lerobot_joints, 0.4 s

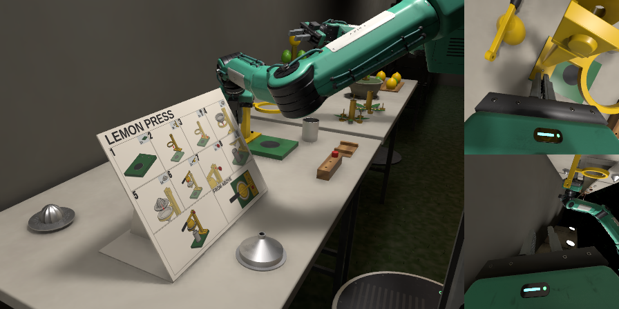R joints 13 60 -15 102 -35 45 74, 593 -313 340, 46 89 -1, -81 42 -41, 26. L joints 55 29 -67 82 73 -68 -34, 655 78 108, 9 -42 -90, -98 -21 0, 5. Torso joints 802. Base. Camera 158 1221 500, 38 -84 -39, -91 -41 0
{"right_j1.pos": 13.4, "right_j2.pos": 59.9, "right_j3.pos": -15.3, "right_j4.pos": 101.8, "right_j5.pos": -35.2, "right_j6.pos": 44.8, "right_j7.pos": 74.5, "right_grip.pos": 24, "left_j1.pos": 54.7, "left_j2.pos": 28.8, "left_j3.pos": -67.0, "left_j4.pos": 82.0, "left_j5.pos": 73.2, "left_j6.pos": -67.5, "left_j7.pos": -33.8, "left_grip.pos": 4, "t1.pos": 801.6, "forward.pos": 0.0, "left.pos": 0.0, "turn_left.pos": 0.0}

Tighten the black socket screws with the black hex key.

{"right_j1.pos": 13.4, "right_j2.pos": 59.9, "right_j3.pos": -15.3, "right_j4.pos": 101.8, "right_j5.pos": -35.2, "right_j6.pos": 44.8, "right_j7.pos": 74.4, "right_grip.pos": 24, "left_j1.pos": 56.7, "left_j2.pos": 29.6, "left_j3.pos": -66.4, "left_j4.pos": 84.9, "left_j5.pos": 73.7, "left_j6.pos": -70.6, "left_j7.pos": -32.0, "left_grip.pos": 0, "t1.pos": 801.6, "forward.pos": 0.0, "left.pos": -0.1, "turn_left.pos": 0.0}
